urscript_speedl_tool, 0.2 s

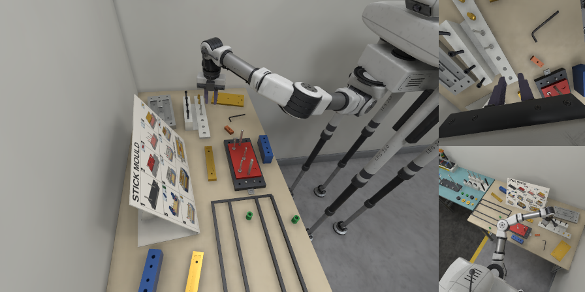R -7 555 765, 1 100 0, 99 -1 -10, 26. Base. Camera 1564, 4 74 67, 100 -5 0

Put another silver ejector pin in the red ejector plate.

speedl(in_tool([0.183, -0.153, 0.051, 0.00, 0.00, 0.00]), a=5)
rq_move(195)
set_base([0.000, 0.000, 0.00])
